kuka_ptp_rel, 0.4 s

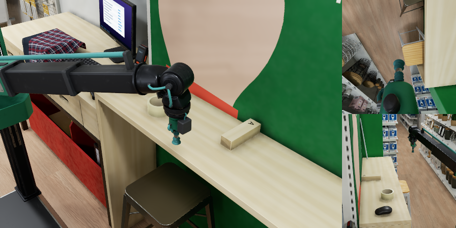R joints -21 104 249 206 0 -104 21, 896 326 209, 0 0 -100, 0 100 0, 40. Torso joints 637. Camera 1497 -211 846, -63 54 -56, 65 76 0

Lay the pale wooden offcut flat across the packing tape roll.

PTP_REL {A1 -5.33, A2 -0.93, A3 9.3, A4 10.4, A5 0.00, A6 0.93, A7 5.33}
